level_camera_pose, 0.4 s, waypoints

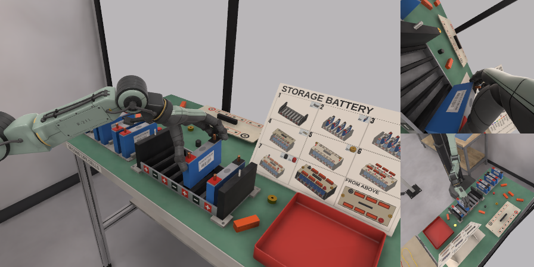R 11 430 649, 46 86 -23, 60 -11 79, 115, tips 20 -23 141, 29 139 141, 6 138 142, -16 133 142. Base. Camera 1414, 1 49 87, 100 -2 0
R503607412546586477560489579115t500500500i500500500m500500500r500500500 B500500500

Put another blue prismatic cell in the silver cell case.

R503608412546586477560489579115t497528506i496478506m501486503r500497501
